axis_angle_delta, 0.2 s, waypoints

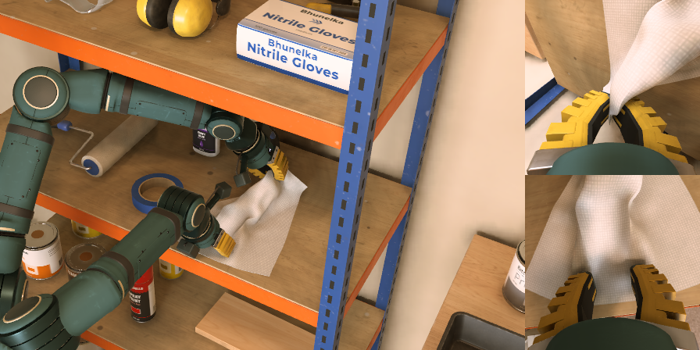R 303 530 969, 1 53 -85, 100 -3 -1, 42. L 345 710 1042, 36 43 -83, -92 1 -40, 4. Camera 859 -380 2006, -35 70 -63, 88 47 4

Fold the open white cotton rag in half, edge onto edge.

right position: 0.0 0.0 -0.4; gripper: 4.0
left position: 0.0 0.0 0.0; gripper: 0.6
